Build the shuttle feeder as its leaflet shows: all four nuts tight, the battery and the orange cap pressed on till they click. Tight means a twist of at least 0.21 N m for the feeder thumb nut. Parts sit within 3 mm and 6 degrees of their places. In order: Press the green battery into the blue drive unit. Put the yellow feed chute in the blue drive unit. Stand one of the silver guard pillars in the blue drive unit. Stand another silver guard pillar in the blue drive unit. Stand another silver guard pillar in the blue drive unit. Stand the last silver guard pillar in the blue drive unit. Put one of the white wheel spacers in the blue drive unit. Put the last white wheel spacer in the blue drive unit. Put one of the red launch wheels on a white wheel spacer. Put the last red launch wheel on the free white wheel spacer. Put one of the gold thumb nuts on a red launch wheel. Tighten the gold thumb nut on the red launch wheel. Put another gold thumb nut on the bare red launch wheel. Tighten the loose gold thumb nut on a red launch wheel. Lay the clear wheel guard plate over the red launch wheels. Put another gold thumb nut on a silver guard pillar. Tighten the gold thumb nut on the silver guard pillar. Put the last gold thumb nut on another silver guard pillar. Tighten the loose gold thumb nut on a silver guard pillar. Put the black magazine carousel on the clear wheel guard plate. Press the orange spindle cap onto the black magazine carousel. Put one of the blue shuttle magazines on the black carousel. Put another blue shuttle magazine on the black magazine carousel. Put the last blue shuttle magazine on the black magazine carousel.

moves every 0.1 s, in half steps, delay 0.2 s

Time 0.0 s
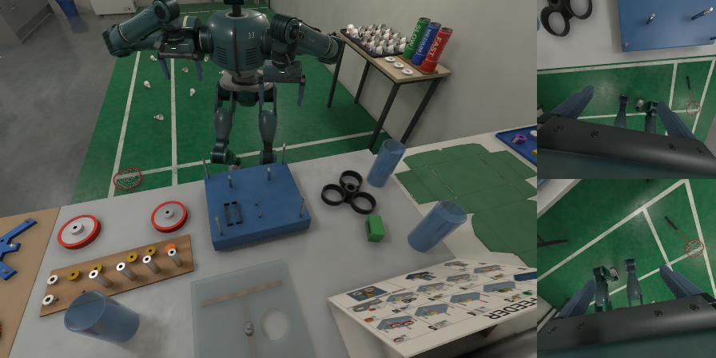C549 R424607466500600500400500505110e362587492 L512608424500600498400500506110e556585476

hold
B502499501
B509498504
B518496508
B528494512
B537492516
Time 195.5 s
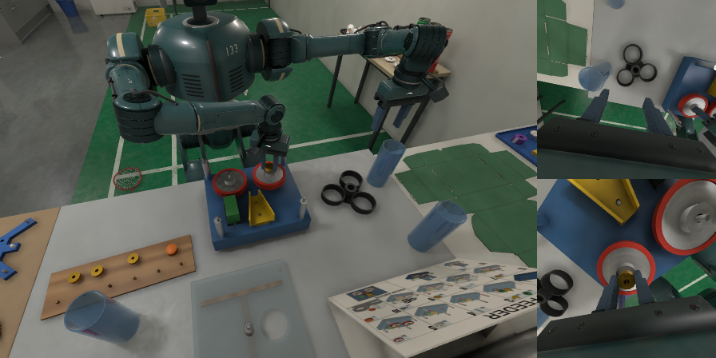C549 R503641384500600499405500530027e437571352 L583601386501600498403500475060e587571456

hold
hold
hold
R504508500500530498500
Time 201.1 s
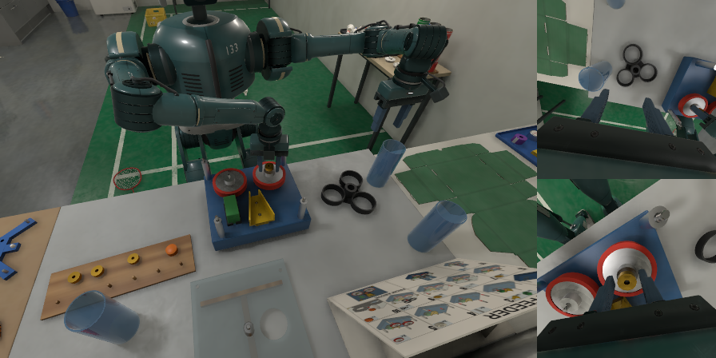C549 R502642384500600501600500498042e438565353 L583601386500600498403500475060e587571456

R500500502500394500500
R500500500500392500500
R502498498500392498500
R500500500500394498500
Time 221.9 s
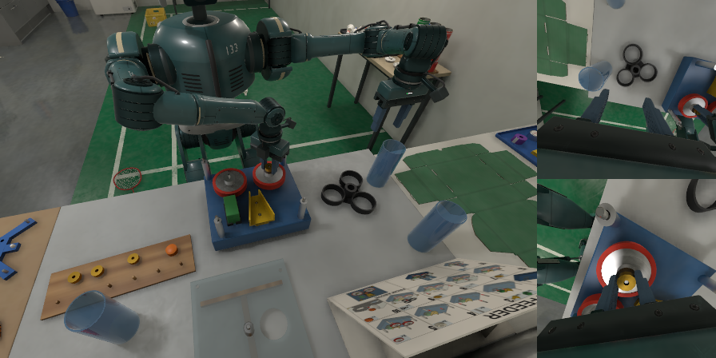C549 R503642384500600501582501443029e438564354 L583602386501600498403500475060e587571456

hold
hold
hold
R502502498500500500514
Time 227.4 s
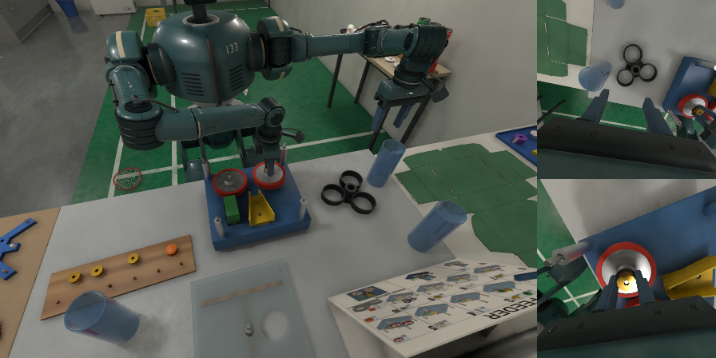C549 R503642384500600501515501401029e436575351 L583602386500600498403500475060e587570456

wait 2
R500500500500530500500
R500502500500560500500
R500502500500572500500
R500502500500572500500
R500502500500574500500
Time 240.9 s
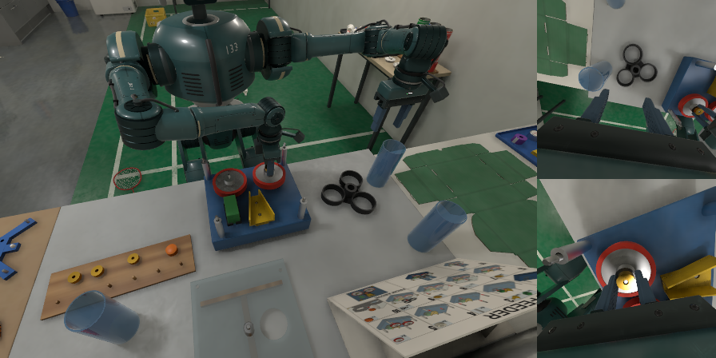C549 R503642384500600500516500401030e437574351 L583601386501600498403500475060e587570456

hold
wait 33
R502502500502534500500
R502500500502568500500
R504500502502584498500
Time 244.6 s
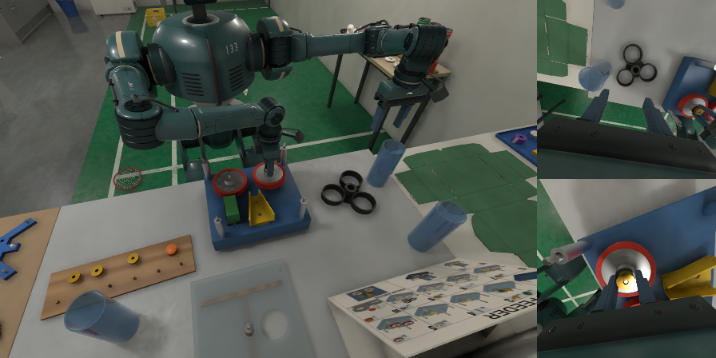C549 R503642384500600500514500401029e437574351 L583601386501600498403500475060e587570456

R504500502500586498500
R504500502500588498500
R504500500502588498500e498492500
R504500500502588498500
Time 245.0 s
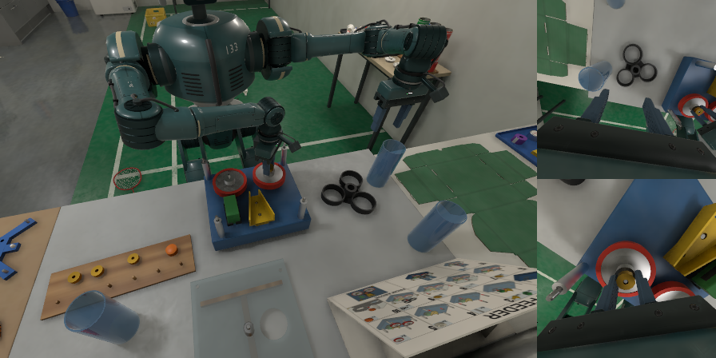C549 R502642384500600499456499410029e437574351 L583601386501600498403500475060e587570456

R504502500502586498500
R504502500500588498500
R504502498500588498500
R504502498500588498500
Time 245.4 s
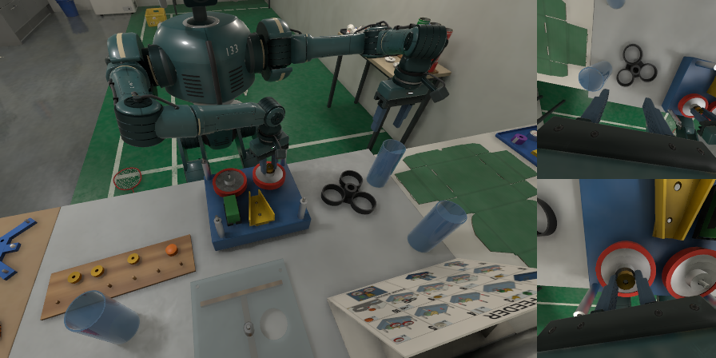C549 R503642384500600500412500452029e437573351 L583601386500600498403500475060e587571456

R504502498500586498500
R504502498500586498500
R504502496498588498500
R504502496498588498500
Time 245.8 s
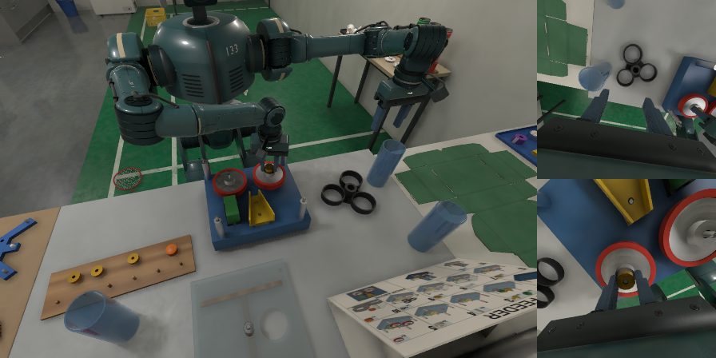C549 R503642384499600500401499512029e437572352 L583601386501600498403500475060e587571456

R502502496498588498500
R502502496498588498500
R500502496498588498500
R500502496498588500500
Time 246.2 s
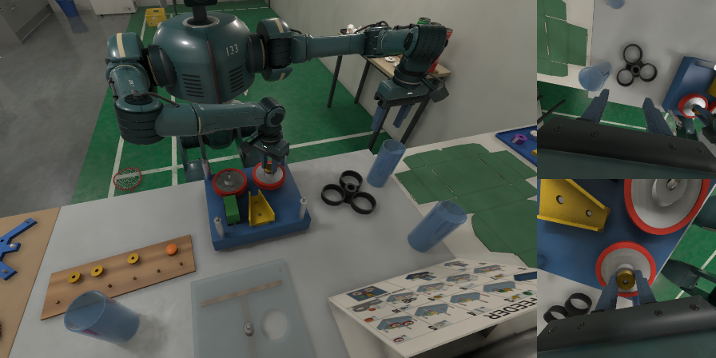C549 R503642384499600500421499561029e437572352 L583601386501600498403500475060e587571456

R500502498498588500500
R500502498498588500500
R498502498498586500500
R494504498498574502504
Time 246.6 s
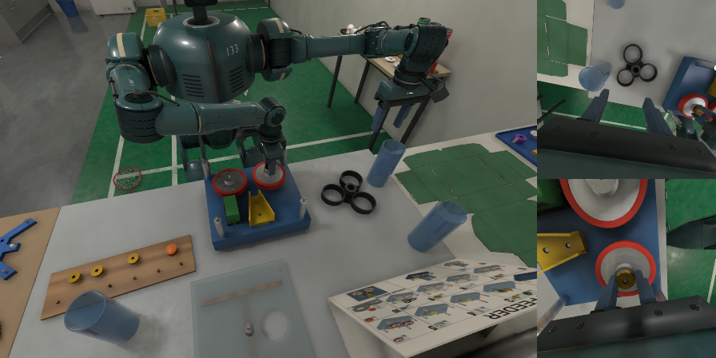C549 R503642384500600500479500598031e437571352 L583602386500600498403500475060e587571456

R490504500498560502500
R490504500498542504500
R492504500500526502500
R494504500500514502500
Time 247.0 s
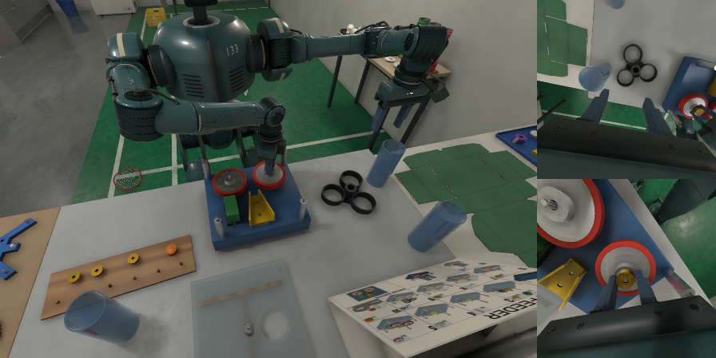C549 R503642384501600500527500596031e437570352 L583602386500600498403500475060e587571456

R494504500500506502504
hold
hold
hold
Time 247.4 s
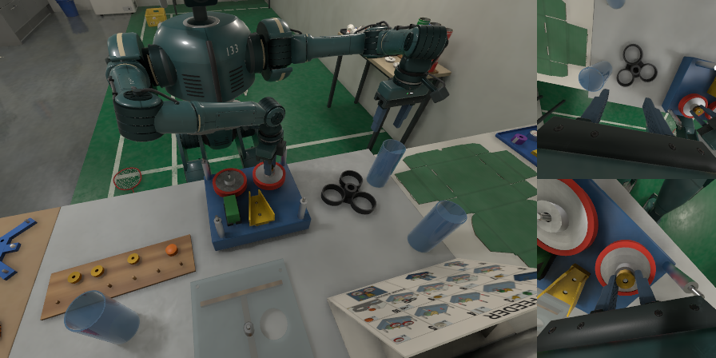C549 R503642384501600500536500593030e437570352 L583602386500600498403500475060e587571456

hold
hold
hold
hold
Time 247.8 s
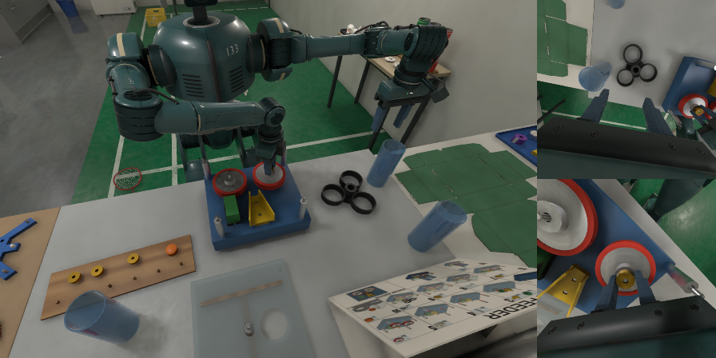C549 R503642384501600500536500593029e437570352 L583602386500600498403500475060e587571456

R494504500500500504504
hold
hold
hold
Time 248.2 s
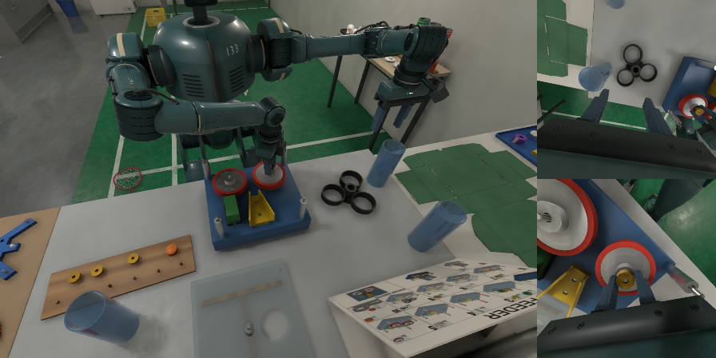C549 R503642384500600500536500593029e437570352 L583602386500600498403500475060e587571456

hold
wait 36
R494504500498500502515
R494504500498500502513
hold
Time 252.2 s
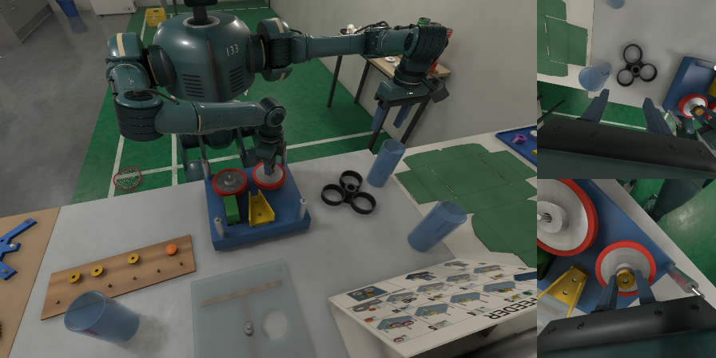C549 R503642384500600500536500593029e437570352 L583602386500600498403500475060e587571456

hold
R500500500500490500500
R500498500500454500500
R500498500500416500500
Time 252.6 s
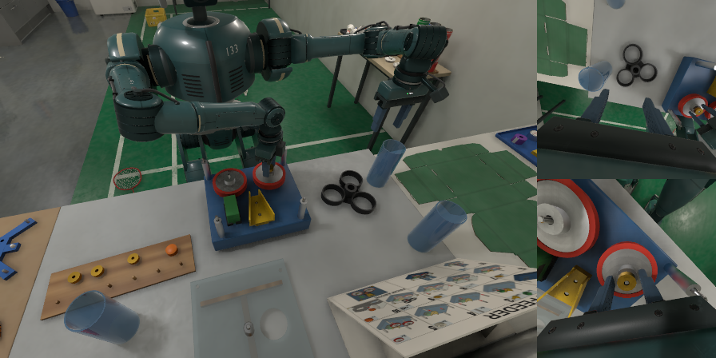C549 R502643384499600500536501593042e437570352 L583602386500600498403500475060e587571456

R500500500500398500500e500500500
R500500500500396500500
R500498500500394500500
R500498500500394500500
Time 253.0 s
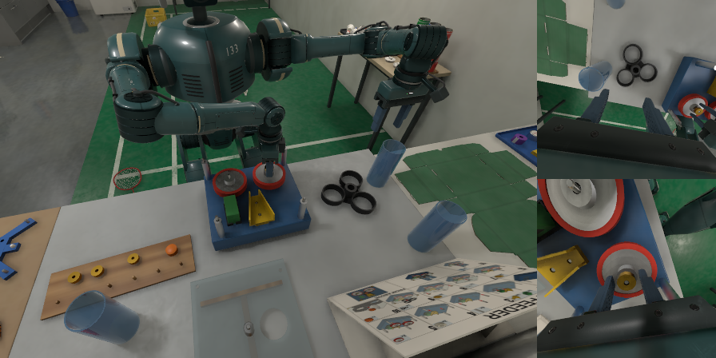C549 R502643384500600499487501599042e437570352 L583602386500600498403500475060e587571456

R502498500500394500500
R502498500500394500500
R500498500500396500500
R498498498500396500500
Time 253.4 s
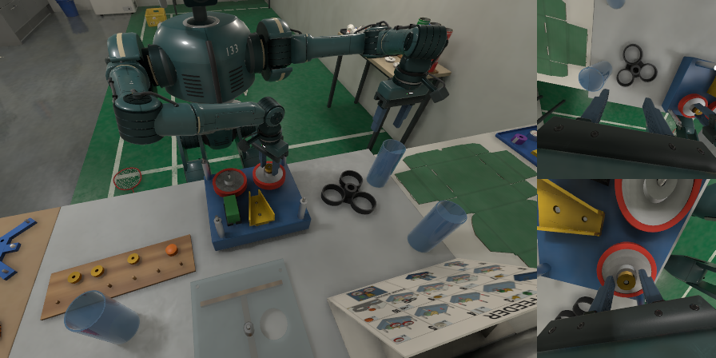C549 R503642384500600499422501562042e437571352 L583602386500600498403500475060e587571456

R498498498500396500500
R500498500500394500500
R500498500500394500500
R502500500500396500500
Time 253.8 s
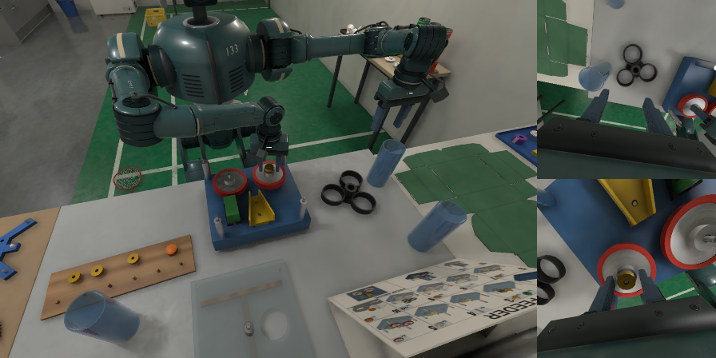C549 R503642384501600499400501501042e436573351 L583602386500600498403500475060e587571456

R502500500500394500500
R500500500500394500500e504498502
R500500500500394500500
R500500500498400500500
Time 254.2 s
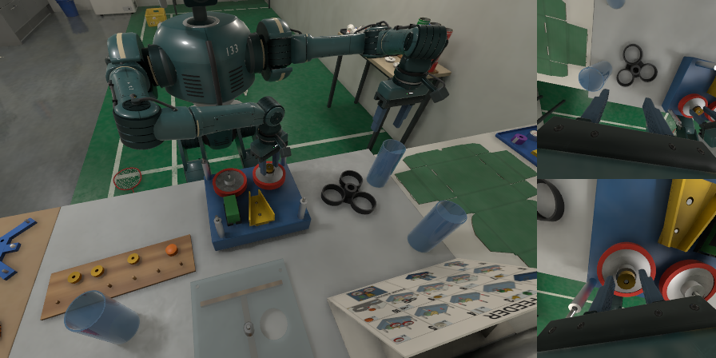C549 R503642384501600500434501425042e436574351 L583602386500600498403500475060e587571456

R500502500498418500500
R500502500500440500500
R500500500500464500500
R500500500500482500500
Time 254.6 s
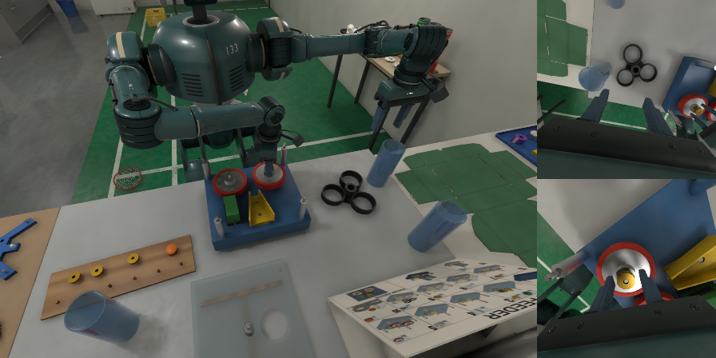C549 R503642384501600500498500400042e436574351 L583602386500600498403500475060e587571456

R500500500500492500500
hold
hold
R500500500500502500493
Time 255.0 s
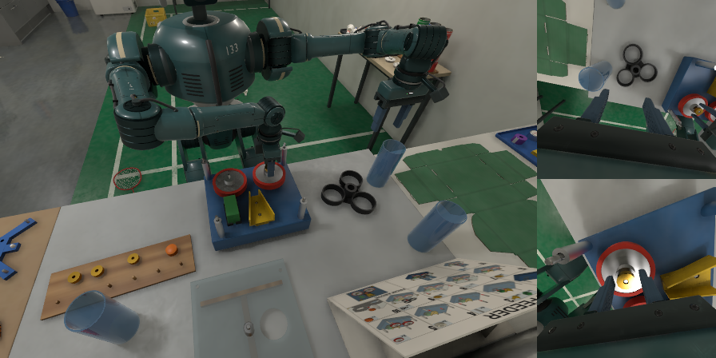C549 R503642384501600500516500401042e436574351 L583602386500600498403500475060e587571456

hold
R500500500500500500493
R500500500500500500493
R500500500500500500493
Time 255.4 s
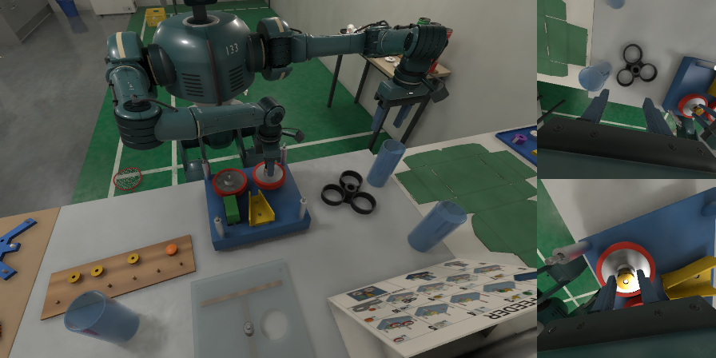C549 R503642384501600501516500401035e436574351 L583602386500600498403500475060e587571456

R500500498500500500493
hold
hold
R500500498500530500500
R500498498500560500500
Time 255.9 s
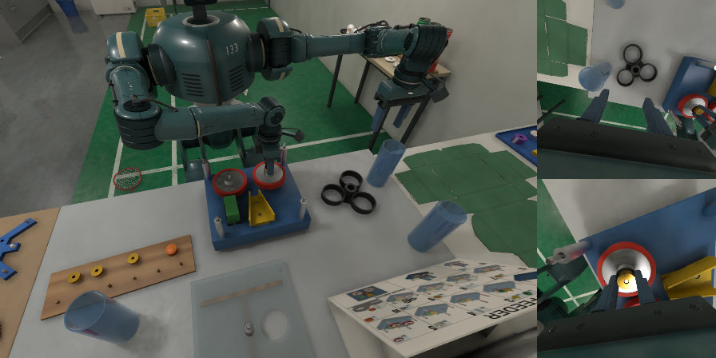C549 R503642384501600501516501401028e436574351 L583602386500600498403500475060e587571456

R500498498500574500500
R502498498500576500504
R502500498500576500500
R502500498500574500500
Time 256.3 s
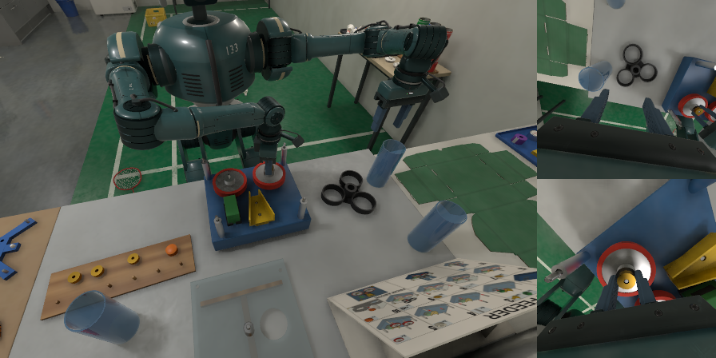C549 R503642384501600501483501401030e436574351 L583602386500600498403500475060e587571456

R500500500500574500500
R500502500500574500504
R500502502500576500500
R500500502502576500504
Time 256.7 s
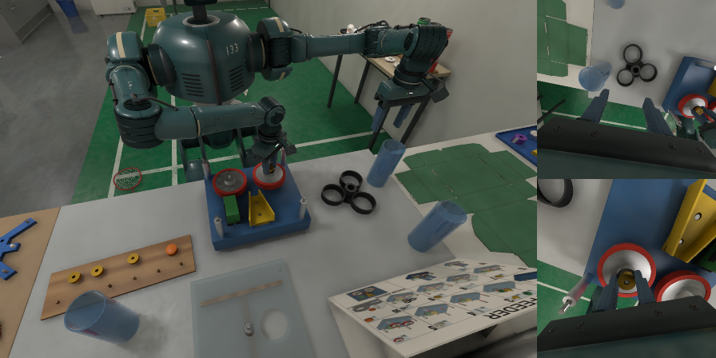C549 R503642384501600500436500424028e436574351 L583602386500600498403500475060e587571456

R500500502502576500500e502492502
R500500502500572500500
R500498502500562500500
R500498502502550498504
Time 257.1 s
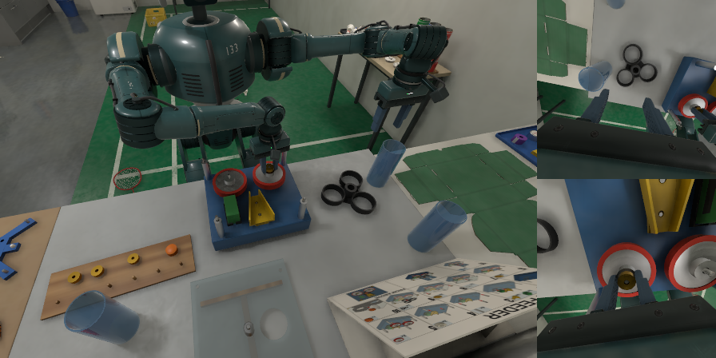C549 R503642384500600500408500461030e437573351 L583602386500600498403500475060e587571456

R500498500500534498500
R502498500500522500500
R500498500500514500500
hold
